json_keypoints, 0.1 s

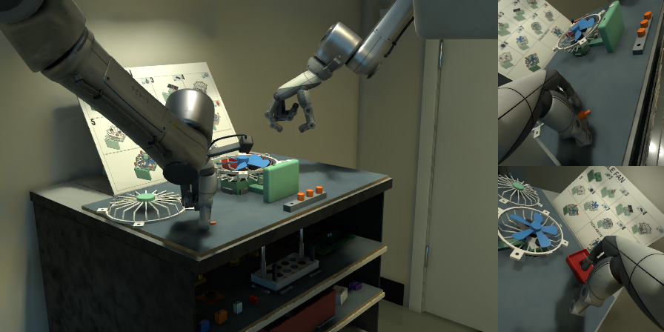R 647 -195 113, 0 1 -100, 79 61 1, 22, tips 15 24 122, 17 78 123, 7 47 80, -11 44 71. L 489 171 15, -2 -2 -100, -84 55 0, 16, tips 16 -28 122, 18 -73 124, 7 -47 80, -11 -43 71. Camera -245 675 346, 75 -62 -25, -64 -77 -2
{"right": {"points": [646.9, -195.5, 233.1, 630.5, -207.8, 113.0, 664.1, -181.9, 113.2], "thumb": [15.3, 23.7, 121.8], "index": [17.0, 77.8, 123.2], "middle": [6.9, 46.8, 79.7], "ring": [-10.6, 43.7, 71.2]}, "left": {"points": [491.6, 173.9, 134.9, 474.2, 180.7, 15.0, 504.2, 161.2, 14.9], "thumb": [16.0, -28.1, 122.2], "index": [17.7, -73.4, 123.8], "middle": [7.0, -46.8, 80.2], "ring": [-10.6, -43.3, 71.1]}}

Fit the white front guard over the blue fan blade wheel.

{"right": {"points": [646.8, -195.6, 233.1, 630.3, -207.9, 112.9, 664.0, -181.9, 113.2], "thumb": [15.5, 23.6, 121.9], "index": [17.0, 77.9, 123.2], "middle": [6.9, 46.9, 79.4], "ring": [-10.6, 43.7, 71.3]}, "left": {"points": [505.0, 197.1, 130.9, 474.1, 181.7, 14.6, 504.6, 161.8, 14.8], "thumb": [16.0, -27.5, 122.2], "index": [17.8, -73.3, 123.8], "middle": [7.0, -46.9, 80.4], "ring": [-10.6, -43.3, 71.2]}}
